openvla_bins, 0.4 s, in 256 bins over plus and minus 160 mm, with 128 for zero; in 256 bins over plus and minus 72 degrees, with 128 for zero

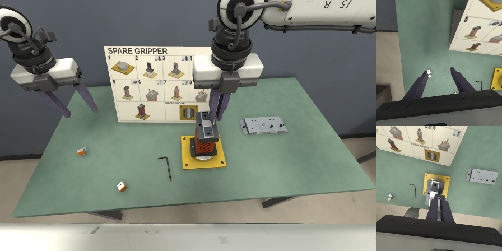R 75 -28 432, 0 57 82, 100 -6 4, 8. L -352 -49 512, 0 58 82, 97 -20 14, 74. Base. Head 0 54. Camera 1358, 0 -58 -81

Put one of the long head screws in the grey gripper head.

128 132 133 128 128 128 0 128 128 128 128 128 128 147 128 128 128 128 128
